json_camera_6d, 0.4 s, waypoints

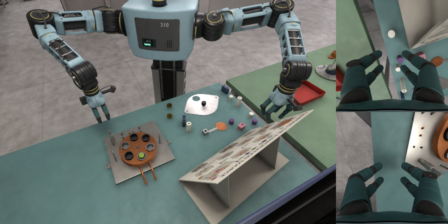R -290 14 824, 3 69 72, 51 61 -61, 38, tips 18 -27 131, 19 27 131, -19 28 131, -19 -27 131. L 452 9 809, 2 69 72, -97 18 -14, 41, tips 19 28 131, 19 -28 131, -19 -28 131, -19 28 131. Base. Camera 1555, -3 -69 -72
{"right": {"position": [-0.290, 0.014, 0.824], "rotation": [0.861, -0.387, 0.330, 0.508, 0.611, -0.607], "gripper": 0.038, "thumb": [0.018, -0.027, 0.131], "index": [0.019, 0.027, 0.131], "middle": [-0.019, 0.028, 0.131], "ring": [-0.019, -0.027, 0.131]}, "left": {"position": [0.452, 0.009, 0.809], "rotation": [0.225, 0.700, -0.678, -0.974, 0.178, -0.139], "gripper": 0.041, "thumb": [0.019, 0.028, 0.131], "index": [0.019, -0.028, 0.131], "middle": [-0.019, -0.028, 0.131], "ring": [-0.019, 0.028, 0.131]}, "base": [0.000, 0.000, 0.000]}

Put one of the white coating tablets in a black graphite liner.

{"right": {"position": [-0.290, 0.014, 0.823], "rotation": [0.861, -0.387, 0.330, 0.508, 0.612, -0.606], "gripper": 0.039, "thumb": [0.018, -0.027, 0.131], "index": [0.019, 0.028, 0.131], "middle": [-0.019, 0.028, 0.131], "ring": [-0.019, -0.027, 0.131]}, "left": {"position": [0.466, 0.067, 0.826], "rotation": [0.018, 0.723, -0.691, -0.999, 0.034, 0.010], "gripper": 0.041, "thumb": [0.019, 0.028, 0.131], "index": [0.019, -0.029, 0.131], "middle": [-0.019, -0.028, 0.131], "ring": [-0.019, 0.027, 0.131]}, "base": [0.000, 0.000, 0.000]}
